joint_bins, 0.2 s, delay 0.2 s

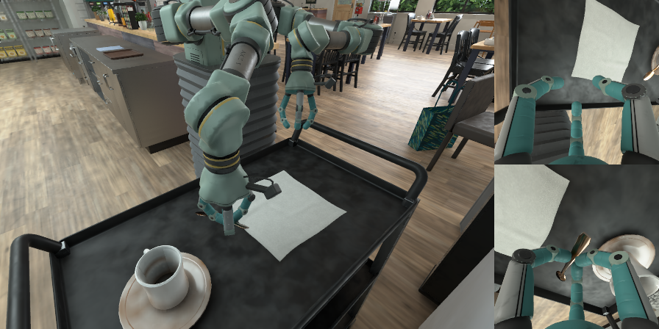R joints 98 -8 121 71 50 76 -169, 575 -389 901, 0 0 -100, 2 -100 0, 6, tips 0 -17 133, 5 4 131, -9 6 131. L joints 81 20 -86 122 -146 97 26, 433 -35 963, 28 -30 -91, 62 -67 41, 50, tips 0 36 147, 27 -16 147, -27 -16 147. Torso joints 392. Camera 862 -554 1279, -65 49 -57, 62 79 -2

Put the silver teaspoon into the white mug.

128 128 128 128 128 128 128 0 128 128 128 128 128 128 128 128 128 128 128 128 128 128 128 128 78 128 126 128 131 126 129 125 126 129 128
